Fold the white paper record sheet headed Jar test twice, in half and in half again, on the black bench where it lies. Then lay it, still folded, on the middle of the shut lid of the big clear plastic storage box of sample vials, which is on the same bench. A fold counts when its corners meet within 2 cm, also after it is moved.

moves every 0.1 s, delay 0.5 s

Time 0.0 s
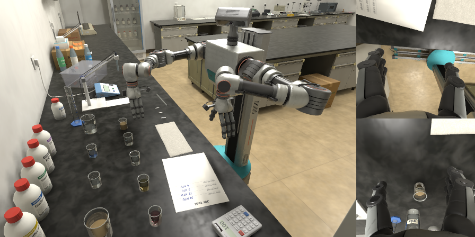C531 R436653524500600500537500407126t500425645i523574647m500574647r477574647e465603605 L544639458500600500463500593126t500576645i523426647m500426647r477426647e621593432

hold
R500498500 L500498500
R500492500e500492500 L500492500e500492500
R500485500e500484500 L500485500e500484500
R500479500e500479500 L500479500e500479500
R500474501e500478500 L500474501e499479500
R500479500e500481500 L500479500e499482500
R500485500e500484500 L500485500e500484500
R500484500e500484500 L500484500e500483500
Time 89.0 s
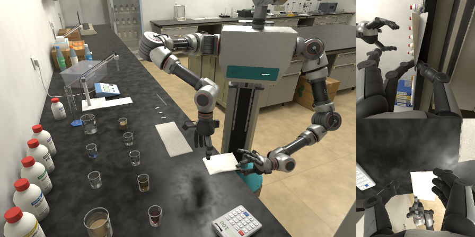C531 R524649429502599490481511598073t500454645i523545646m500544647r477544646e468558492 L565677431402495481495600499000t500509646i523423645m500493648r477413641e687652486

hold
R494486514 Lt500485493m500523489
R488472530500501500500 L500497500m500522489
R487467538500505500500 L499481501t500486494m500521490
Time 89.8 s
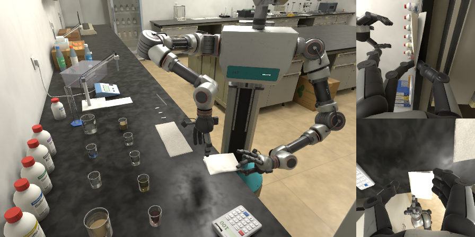C531 R522645432502600490481510598073t500454645i523545646m500544647r477544646e466556494 L565678430402500481500600500000t500510646i523423645m500493648r477413641e690650485

R501490517503518499500 L509459491501489498500
R502492516503518499500 L510460490501488497500
R503493514502518500500 L511460489501487497500
R504494513502518500500 L512461488501486498500t500488494
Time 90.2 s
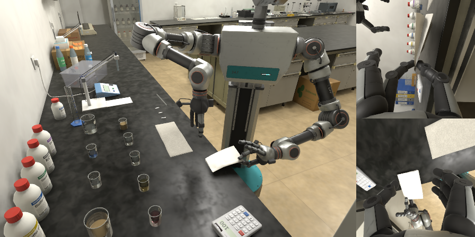C531 R519633447501600491498509600073t500454645i523545646m500544647r477544646e458550507 L566663430403501477501600500000t500510646i523423645m500493648r477413641e694648485

R504494512502517499500 L513462487501485497500
R503495511502517499500 L512462487502485497500
R503495511502518500500e501493502 L511464488502486497500
R504496511502518500500e502492501 L507478493501491498500
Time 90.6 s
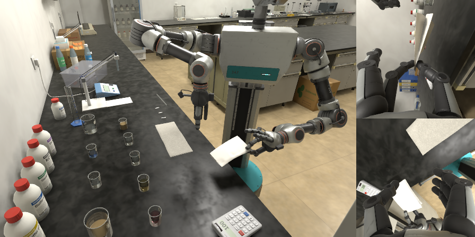C531 R520629455500600493526506596073t500454645i523545646m500544647r477544646e456547511 L570645425408506461505600503000t500510646i523423645m500493648r477413641e696650490

R505496511502518499500 L502493498
R505495511501517499500
R504495511501517499500
R504496511502518499500
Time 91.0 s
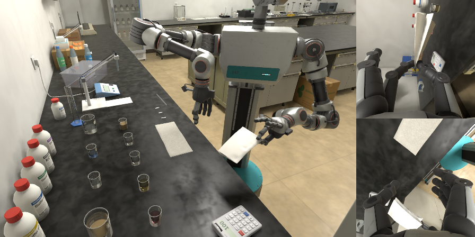C531 R521626461499600496554504584073t500454645i523545646m500544647r477544646e456544513 L577626419420512441509599507000t500510646i523423645m500493648r477413641e689654493

R504496510502516500500
R502497506501510500500
hold
hold
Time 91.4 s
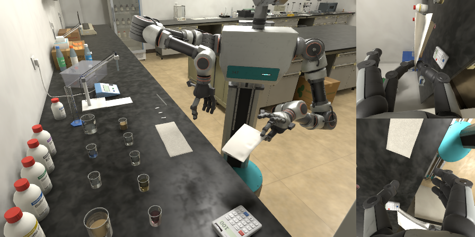C531 R523624465499600498572502569073t500454645i523545646m500544647r477544646e456543514 L577624418422512439509599508000t500510646i523423645m500493648r477413641e687654493

hold
hold
hold
hold
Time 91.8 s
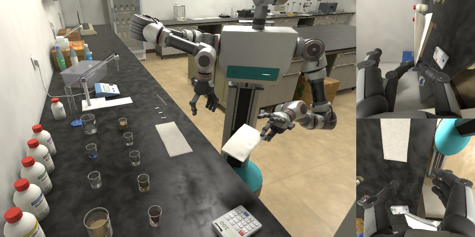C531 R525623468500600500584500554073t500454645i523545646m500544647r477544646e456542515 L577624418422512439509599508000t500510646i523423645m500493648r477413641e687655493

hold
L499499500
B498498499
L500500500 B495496498
B492495496
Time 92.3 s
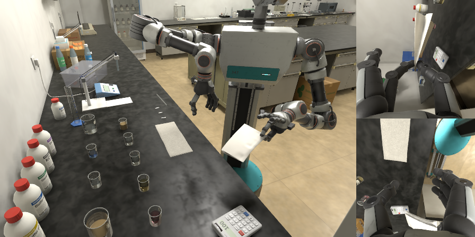C531 R525623468500600500584500554073t500454645i523545646m500544647r477544646e456542515 L577624418422512439509599508000t500510646i523423645m500493648r477413641e687655493

B490493495
B487490494
B483488492
B480486491
B478484490
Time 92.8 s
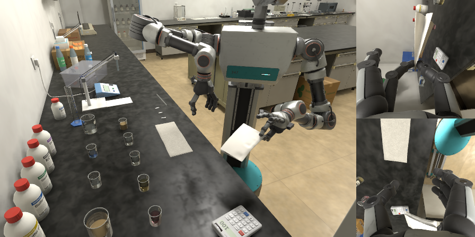C531 R524623469500600500584500554073t500454645i523545646m500544647r477544646e455542517 L576624419422512439509599508000t500510646i523423645m500493648r477413641e686655494

B475482489
B473479487
B470477486
B468475485
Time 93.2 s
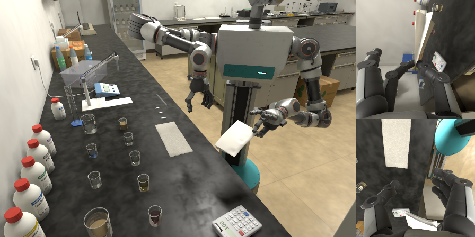C531 R520623477500600500585500552073t500454645i523545646m500544647r477544646e452542526 L571624426421512440510599508000t500510646i523423645m500493648r477413641e683655499

B466472484
R499500500 B463471483
B462468482
B461465481
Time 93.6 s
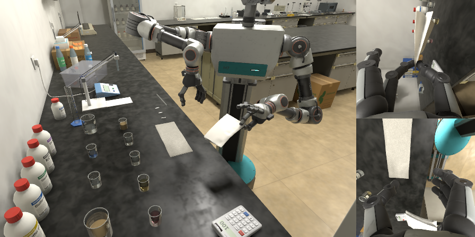C531 R512623493500600500587500549073t500454645i523545646m500544647r477544646e446542544 L561624440419512443510599507000t500510646i523423645m500493648r477413641e675655509

B458463480
B457461479
B456459478
B455456477
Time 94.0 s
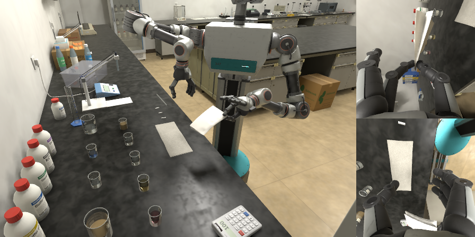C531 R499623519500600500590500544073t500454645i523545646m500544647r477544646e435542577 L546624463416512448510599507000t500510646i523423645m500493648r477413641e662655527

B455453477
B454452476
B453450476
B454447475
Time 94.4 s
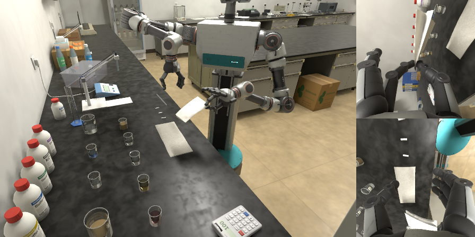C531 R485623548500600500592500538073t500454645i523545646m500544647r477544646e424542611 L528624489412512453511599506000t500510646i523423645m500493648r477413641e648655546

B454446475
B454445475
B455442474
B456441474
